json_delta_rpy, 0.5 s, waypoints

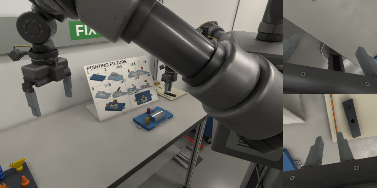R 399 -473 66, 0 1 -100, -36 -93 -1, 27. L 582 246 303, 0 0 -100, 0 -100 0, 110. Base. Camera 181 582 575, 32 -83 -46, -93 -38 4

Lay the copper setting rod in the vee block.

{"right": {"position": {"x": -8.1, "y": -12.9, "z": -10.2}, "rotation": {"roll": -0.6, "pitch": 0.3, "yaw": -2.5}}, "left": {"position": {"x": 0.7, "y": 1.2, "z": -0.8}}}
